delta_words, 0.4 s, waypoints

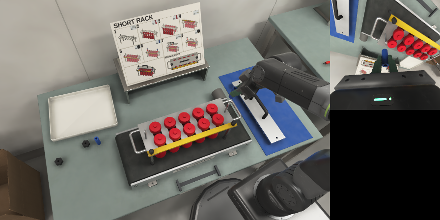R 272 729 503, -32 91 25, -61 0 -79, 18. Base. Camera 1082, 1 87 50, 100 -1 0

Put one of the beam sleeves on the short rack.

R left 2 down 9 near 8 tipaway 0 close 18 B500500500
